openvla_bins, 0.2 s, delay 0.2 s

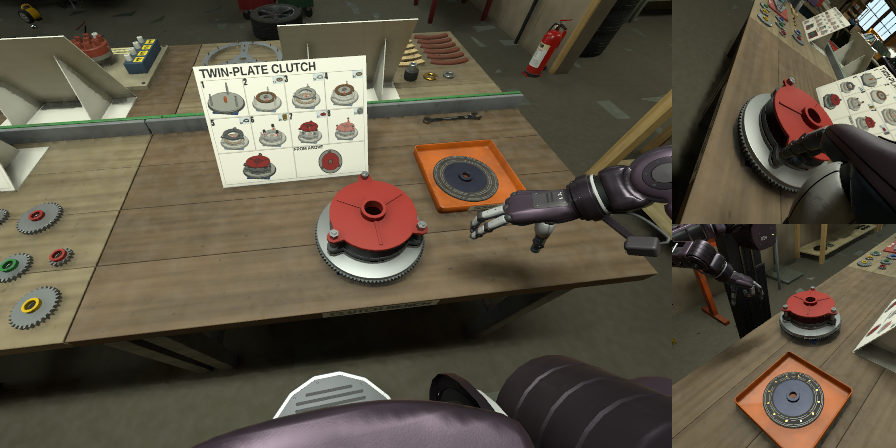R 294 27 475, 0 57 82, -94 -28 19, 81, tips 13 -11 103, 20 89 104, 6 89 105, -8 34 55, -17 33 50. Base. Head -10 55. Camera 1431, 0 -57 -82

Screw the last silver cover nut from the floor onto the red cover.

138 132 126 129 128 126 255 128 128 128 128 128 128 128 128 128 128 128 128 128 128 128 128 128 128 128 128
